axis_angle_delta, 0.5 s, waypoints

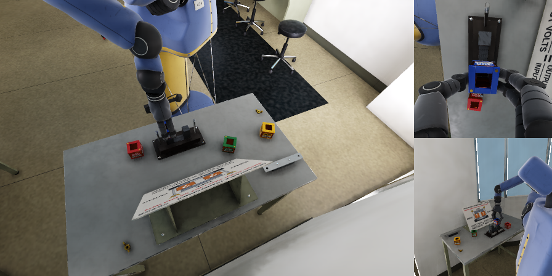R 368 -672 140, 1 1 -100, 80 -60 1, 46, tips 0 -34 176, 15 34 178, -15 34 178. Base. Camera 727 -991 783, -25 48 -84, 86 50 3

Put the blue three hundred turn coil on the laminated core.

position: 0.1 0.0 -1.2; rotation: 0.28 -0.48 -0.83 0.3; gripper: 3.1; thumb: 0.0 3.2 -1.2; index: 0.0 -2.6 -0.8; middle: 0.0 -2.6 -0.8
base: 0.0 0.0 0.0
